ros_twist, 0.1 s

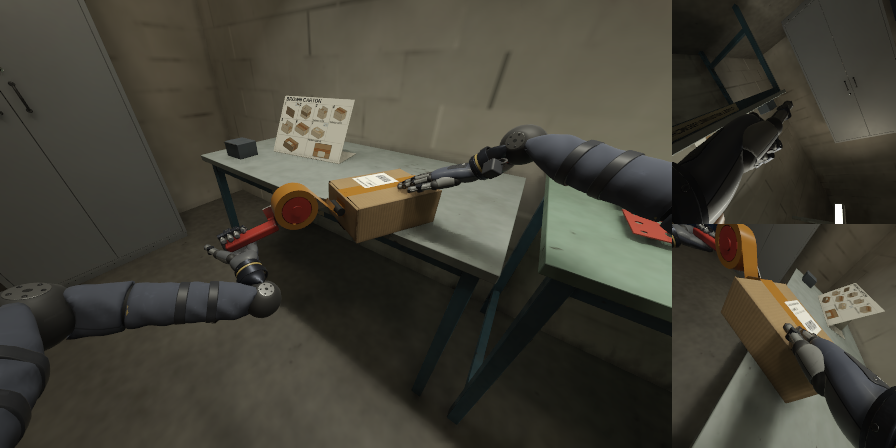R 643 -284 859, 10 8 -99, 70 71 12, 30, tips 55 104 75, 27 145 96, 3 153 102, -18 145 97, -40 121 88. L 606 258 853, 45 44 78, -75 -29 60, 0, tips 65 -95 80, 22 -45 70, 5 -41 68, -11 -39 68, -29 -44 72. Base. Head -3 34. Camera 136 -3 1156, 83 -5 -56, -5 -100 0

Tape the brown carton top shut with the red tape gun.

right_twist: {linear: {x: 0.000, y: 0.000, z: 0.000}, angular: {x: 0.00, y: 0.00, z: 0.00}}
right_gripper: {position: 0.016}
right_thumb: {thumb_x: 0.000, thumb_y: 0.000, thumb_z: 0.000}
right_index: {index_x: 0.000, index_y: 0.000, index_z: 0.000}
right_middle: {middle_x: 0.000, middle_y: 0.000, middle_z: 0.000}
right_ring: {ring_x: 0.000, ring_y: 0.000, ring_z: 0.000}
right_little: {little_x: 0.000, little_y: 0.000, little_z: 0.000}
left_twist: {linear: {x: -0.001, y: 0.009, z: 0.008}, angular: {x: 0.07, y: 0.01, z: 0.06}}
left_gripper: {position: 0.000}
left_thumb: {thumb_x: 0.000, thumb_y: 0.000, thumb_z: 0.000}
left_index: {index_x: 0.000, index_y: 0.000, index_z: 0.000}
left_middle: {middle_x: 0.000, middle_y: 0.000, middle_z: 0.000}
left_ring: {ring_x: 0.000, ring_y: 0.000, ring_z: 0.000}
left_little: {little_x: 0.000, little_y: 0.000, little_z: 0.000}
cmd_vel: {linear: {x: 0.000, y: 0.000}, angular: {z: 0.00}}
head: {pan: 0.00, tilt: 0.00}
